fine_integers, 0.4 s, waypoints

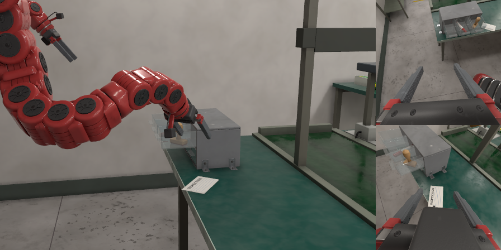R 519 -428 948, 74 10 -67, 14 -99 0, 80. L 684 280 1127, 40 -49 -77, -78 -63 -1, 80. Camera -453 -1054 1265, 81 54 -24, 56 -83 0
51903,-42772,94826,-28128,-2031,-12551,8000,68411,27981,112661,24490,-11742,8798,8000

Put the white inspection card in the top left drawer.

51855,-42816,83986,-28140,-2023,-12565,8000,68450,27996,101924,24494,-11742,8798,8000
